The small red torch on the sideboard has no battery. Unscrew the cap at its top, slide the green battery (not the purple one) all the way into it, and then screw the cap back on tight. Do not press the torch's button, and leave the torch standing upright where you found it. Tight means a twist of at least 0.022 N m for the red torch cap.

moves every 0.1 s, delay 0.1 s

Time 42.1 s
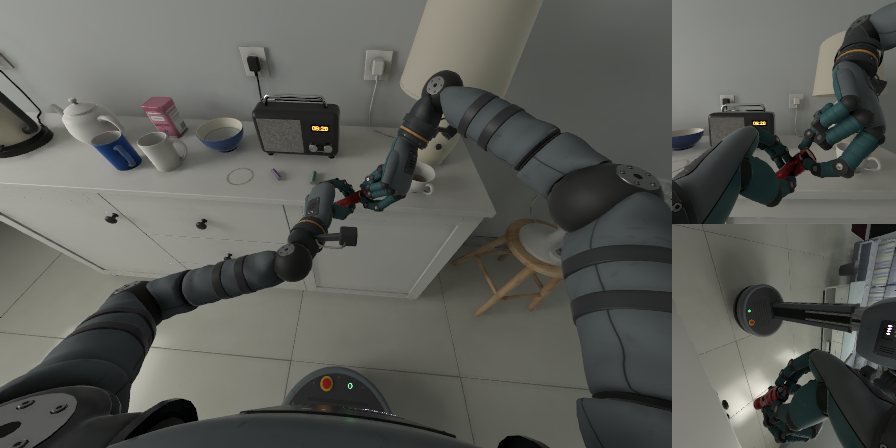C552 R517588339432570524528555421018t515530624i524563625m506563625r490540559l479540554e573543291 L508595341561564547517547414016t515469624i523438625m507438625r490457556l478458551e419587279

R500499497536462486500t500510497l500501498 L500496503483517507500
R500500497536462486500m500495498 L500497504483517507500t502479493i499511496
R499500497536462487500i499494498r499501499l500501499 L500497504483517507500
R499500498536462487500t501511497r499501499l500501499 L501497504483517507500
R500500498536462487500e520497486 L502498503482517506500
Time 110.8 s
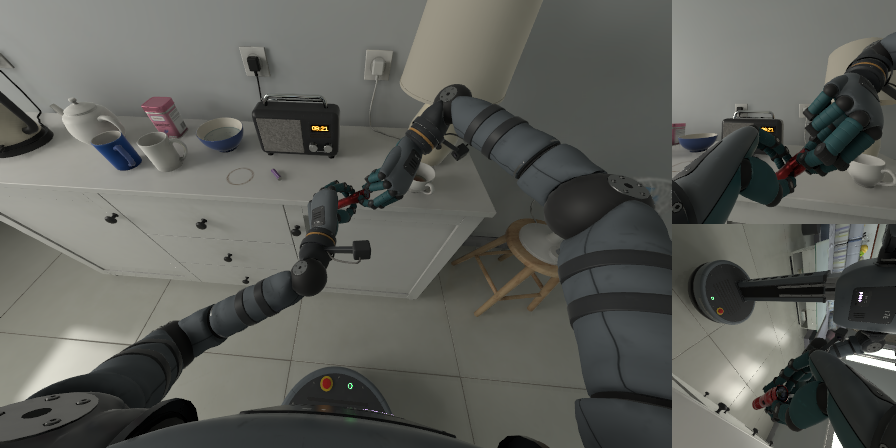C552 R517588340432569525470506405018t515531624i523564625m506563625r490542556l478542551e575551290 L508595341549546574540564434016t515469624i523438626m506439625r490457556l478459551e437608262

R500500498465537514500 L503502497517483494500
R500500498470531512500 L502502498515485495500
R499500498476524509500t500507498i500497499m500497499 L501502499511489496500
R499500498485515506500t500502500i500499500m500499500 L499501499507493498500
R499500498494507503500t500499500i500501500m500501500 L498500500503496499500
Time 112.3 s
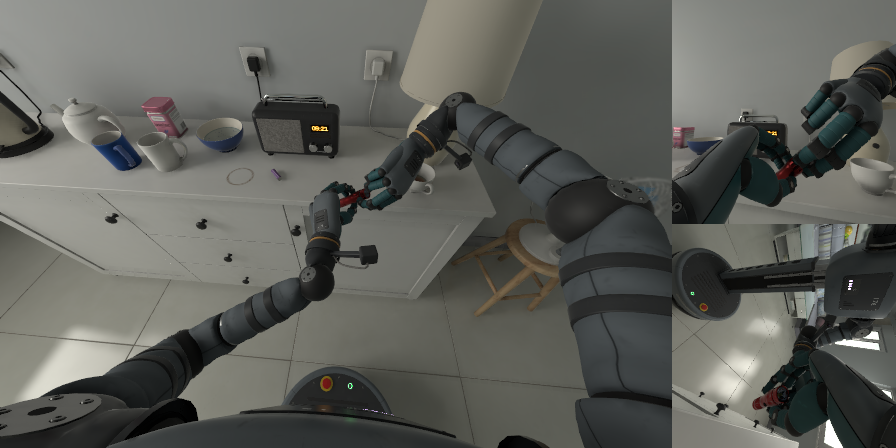C552 R517588339432569526489525404035t515522624i524572625m506572625r490541563l478540557e573545291 L508595341552553567533560427016t516469624i524438626m506438625r490457556l478459551e431604266

R499499498537463486500r500500502 L499497503483518507500
R499499498537463486500r500500501 L499497503483517506500
R499499498536463486500 L499497503482517506500
R500499498536462486500 L500498503482517506500
R500499498537463486500 L501498503483517506500
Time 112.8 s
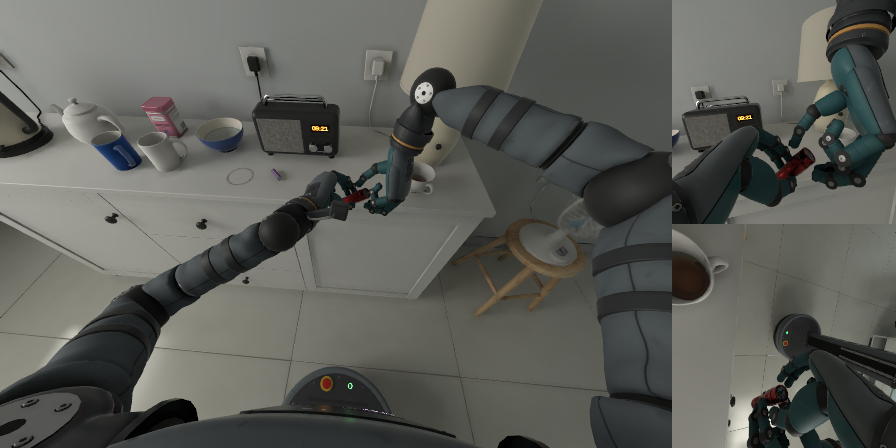C552 R517588339432569526557571460035t515522624i524572625m507572625r490540566l479539559e579537287 L508594342560576527498534406016t516469624i524438626m505438625r490457556l478459551e420586280

R500499497537463486500 L501498503483517507500
R500499497536463486500 L501498503482517507500
R500500498537463486500 L502500502482517506500
R501500499537463486500 L503500502483517506500
R501500499536464486500t500502500i500498500m500498500e522510482 L503500502484517506500
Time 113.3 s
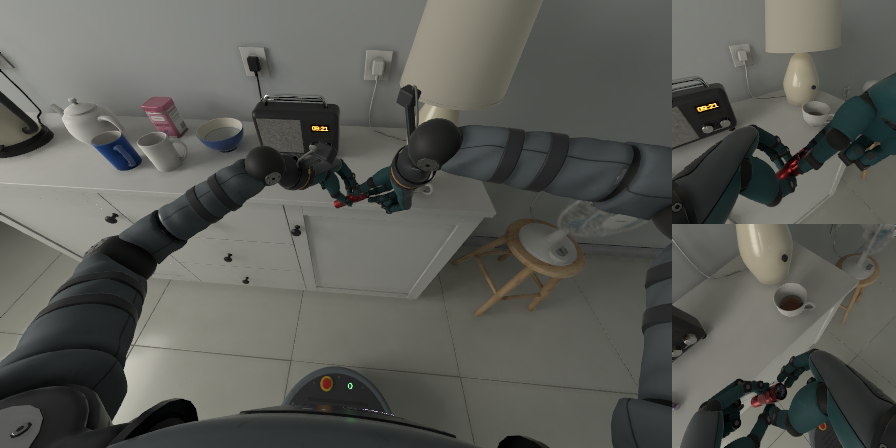C552 R516588339432569525569547556035t515522624i524572625m507572625r490540566l479539560e591538279 L508595343551584481465500406016t516469624i524438626m505438625r490457556l478459551e423572292

R501500500530469489500t500504500 L503501501486515505500
R501500500523476491500t500501500 L502501500489511504500
R501500500514487495500 L500500500494506502500
Rt500499500
hold
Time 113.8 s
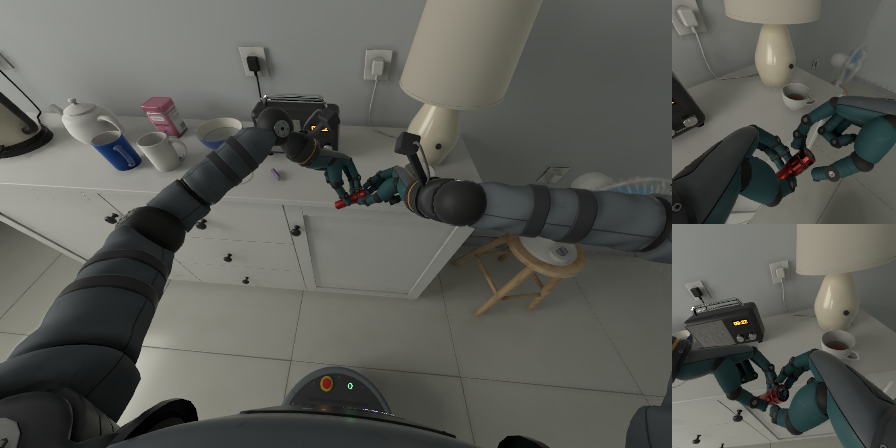C552 R517588339432569525539505592031t515524624i524570625m507570625r490540566l479539560e597542272 L508595343539581456448480417016t516469624i524438626m505438625r490457556l478459551e431568297

hold
hold
hold
R500499499498501500500t500505500i500495500m500495500 L500500498500500499500
R500499499497502500500 L500500498500499498500t502479492i497513495m500509495
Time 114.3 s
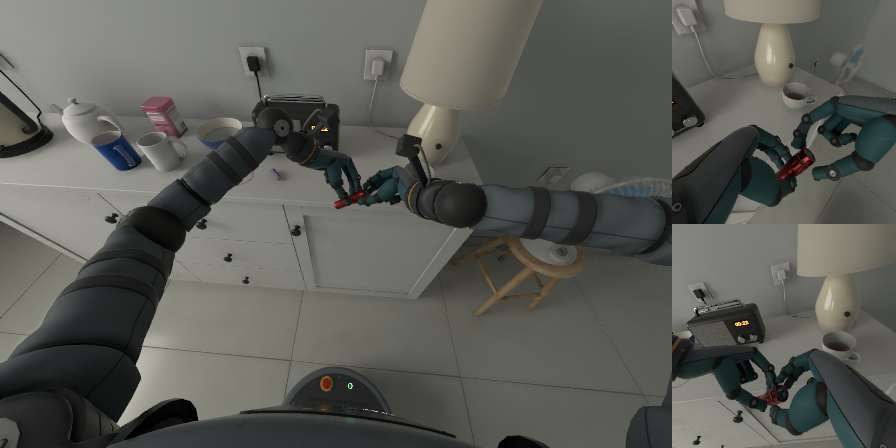C552 R517588339432569525540506591029t515525624i524569625m507568625r490540566l479539560e597542273 L509595343539581456448480417016t516469624i524438626m505438625r490457556l478459551e431568297

R499499499498502500500i500495500m500495500 L500499498501499498500
R499499499497503501500i500499500m500499500 L499499498502498498500
R499499498491509504500t500504499i500498499m500498499r500500499 L499498498504495498500
R499499498484517506500t501508498i500497499m499496498r500500497l500500498 L499498496507492498500
R498499498475526509500t501504499i500498500m500498499l501500497 L498498495512488496500
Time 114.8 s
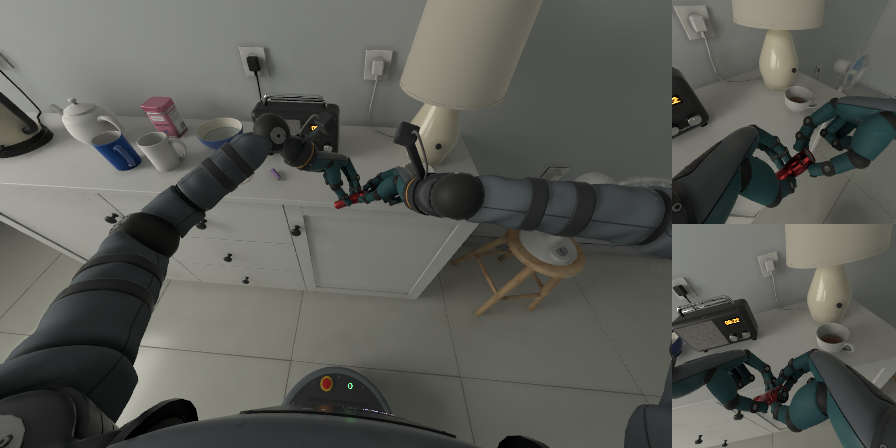C552 R517588339432569525553522582020t515529624i524564625m506564625r490540565l479539559e595540275 L509595342545582464454487412016t515470624i523439625m506439624r490457556l478459551e427570294

R498499498467534512500t500504499m500498499r500500497e476485520 L498498495515485494500e476508484
R498499499464537513500t500505499i499497499m500497499r500500497l501501497 L498498494516483494500
R499499499463537513500t500506499 L498499494517483494500
R500500499463538514500t501507498i499496499m500496499r500500497l500500498 L499500494517483493500
R500500500463538514500t501508498m500495499l500500498 L500500495517483493500
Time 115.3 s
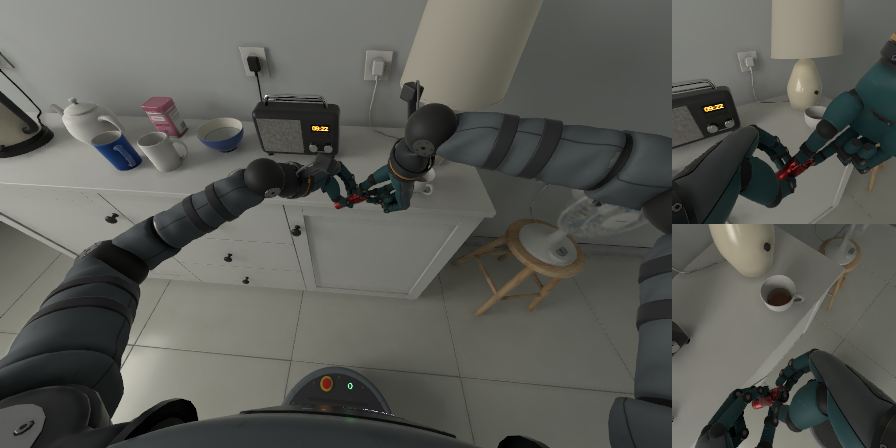C552 R517588339433570525572569501019t515530624i523564625m506564625r490540560l479540555e582536285 L508594342559580506483520403016t515469624i523439625m506439624r490457556l478459551e417578285

R500500500463537514500t501509498r500501497l500500498 L500501495517483494500
R500500500464537514500t501509498i500495499m500494498l500501498 L500502495517482494500
R501501500464538514500r500501498 L500502495517482494500
R501501500464538514500 L501502495517483494500
R501500499464537514500m499494498r500501499l500501499 L502503495517482494500
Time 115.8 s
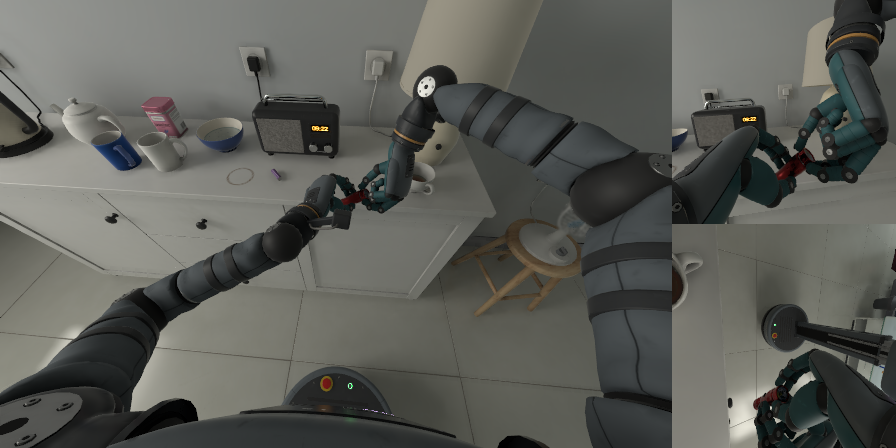C552 R517588339433570525522551417018t515530624i524563625m507564625r490541557l478540552e573542291 L508594341559564550518550415016t515469624i523438625m506439624r490457556l478459551e424597272

R501500499464537514500 L502504495517482494500e530530475
R501501499464538513500 L503504495517482494500e530524478
R501501499464538513500r500501499 L503504496517482494500
R501500499464538514500 L503503496517482494500
R500500498465537513500 L503503496516483495500
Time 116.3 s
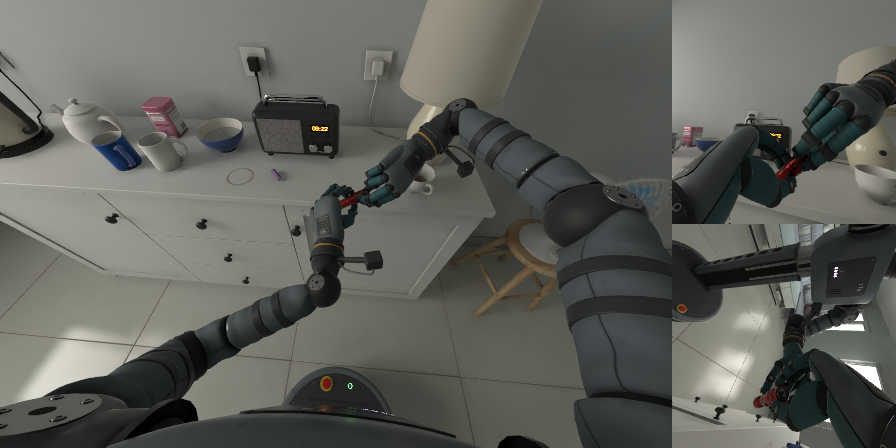C552 R517588340433570525451483415018t515530624i524563625m506564625r490543556l478541551e577553289 L508595340542536583549568446016t515469624i523438625m506439624r490457556l478459551e441610260

R500500498470531511500 L502502497514486496500
R499500498477525509500t500507498i499496499m500496499e521509486 L501502498511489496500
R499500499486516506500t500502500i500499500m500499500 L500501499507493497500
R499499499493507503500t500499500i500501500m500501500 L499500500504496499500
Rt500499500i500502500m500501500 L498499500501499500500
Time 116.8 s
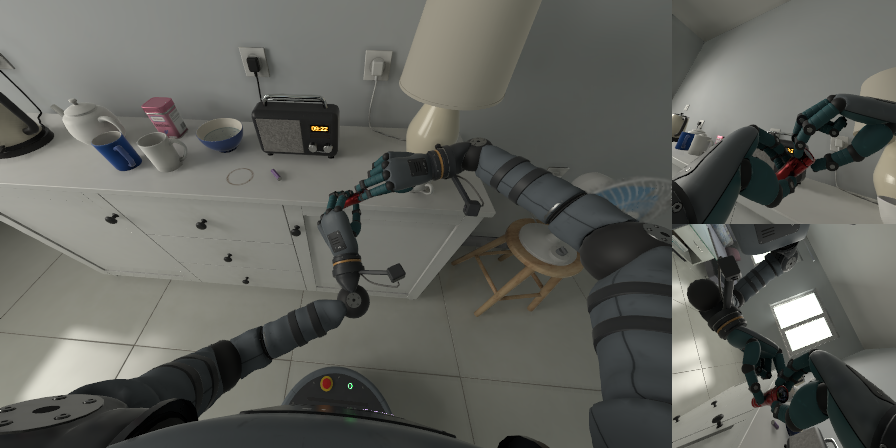C552 R517588340432569525429448453020t515529624i524564625m506564625r490543556l478541551e587558282 L509596340527518595561572468016t516469624i523438625m506439624r490457556l478459551e450612259

R499500498503497499500t500499500i500502500m500502500 L498499499499501501500
R499500498512488495500t500498500i500503500m500503500 L498498499495505502500t501478493i499513496m500508498
R499499499521479492500t500495500i500506500m500506500r500499501l500499501 L498497500490510503500
R498499499529470489500t500494500i500506500r500497503l501498503 L497496501486514505500
R498499499535464487500m500504500r500498506l501498505 L497496501485516506500m500510496e472492508
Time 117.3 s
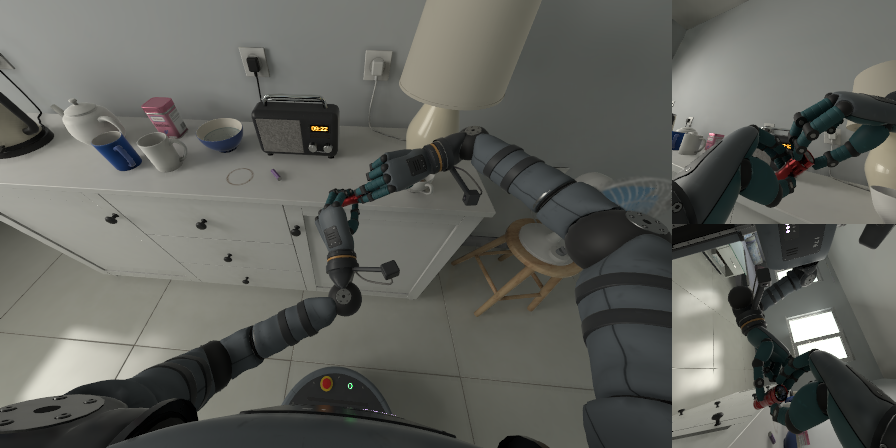C552 R517588340432569525444473422031t515524624i524570625m506570625r490541557l478540552e579555288 L508595341538533586552570451016t514469624i524439625m506438626r490457556l478459551e443611259

R498499499537462486500 L497496501484517506500e470488515
R499499498537462486500r500500503 L497496502484517506500e470483519
R499499498537462486500r500500502l500500502 L498496502483518506500
R499499498536463486500r500500502 L498496502483518506500
R499499498536463486500r500500502l500500502 L498497503483518506500t504478492i498511496
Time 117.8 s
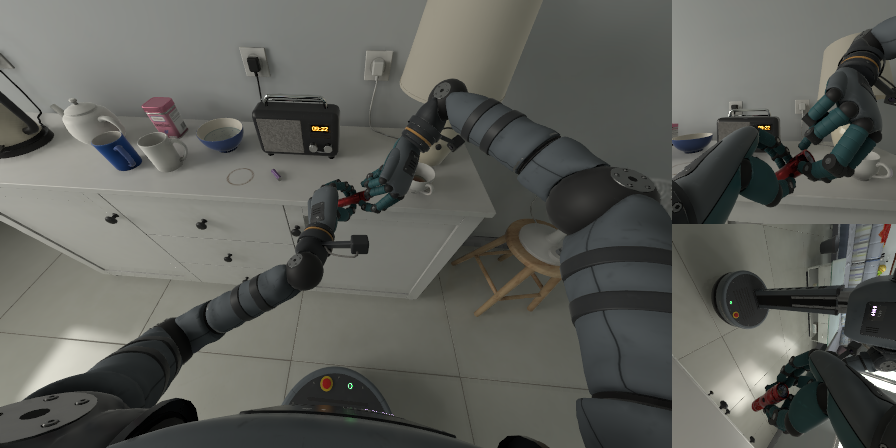C552 R517588340432569525512544411035t515522624i524572625m506572625r490540563l479539557e572543291 L508595341556561556523553419016t514470624i524439625m507438626r490457556l478459551e428601269

R500499498537462486500r500500502l500500502 L499497503483517506500
R500499498537462486500r500500502 L500498503483517506500
R499499498536463487500 L500498503483518506500
R499499497536463487500 L500498503482518506500
R500499497536463486500 L501498503482517506500
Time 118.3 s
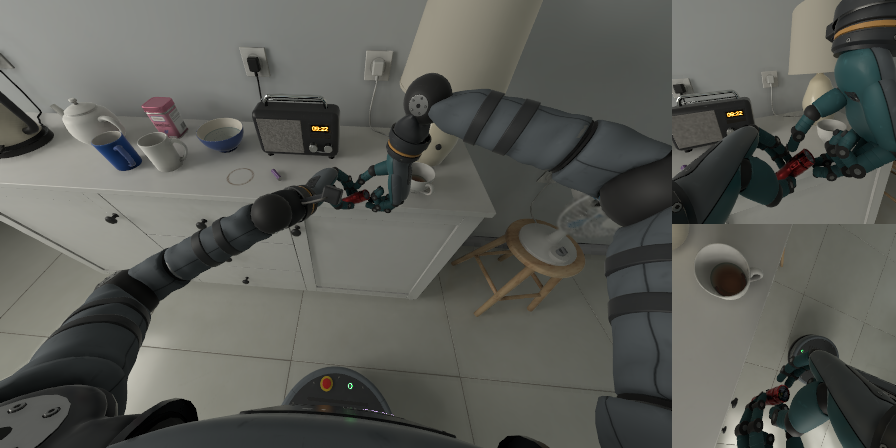C552 R516588339432569525569571488035t515522624i524572625m506572625r490540566l478539559e581537286 L508595342560579513488525404016t515469624i523439625m507438626r490457556l478459551e418582283

R500499498537463486500e520497486 L502499503483517506500
R500500498537463487500 L502499503483517506500
R501500498536462486500 L503499503483517506500
R502500499535463487500t500502500i500498500m500498500 L503500502484517506500
R502500500530469489500t500504499m500498499 L502501501486515505500t504478493m498510495
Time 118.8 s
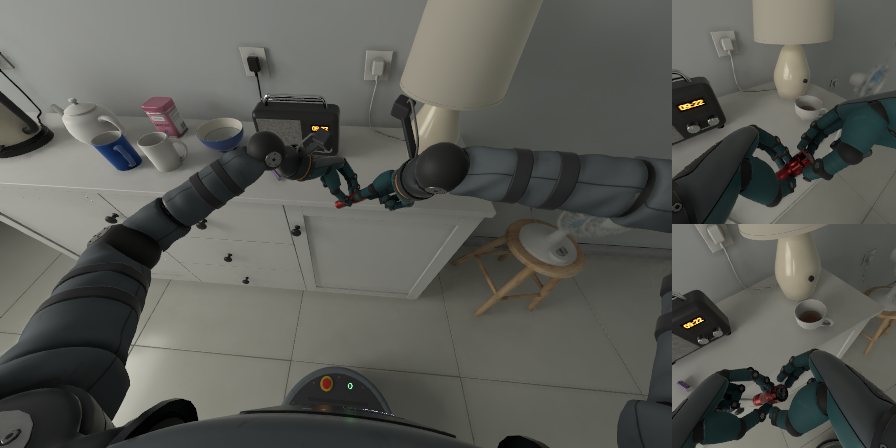C552 R516588339432570524557529576034t515522624i524571625m506572625r490540566l478539559e593539277 L509595343547583469457491410016t515469624i523438626m507438626r490457556l478459551e425570293

R501500500524477492500t500501500m500498500e514509487 L502501501489512504500
R500500500514487495500 L501500500494506502500
hold
hold
L499500499501500500500
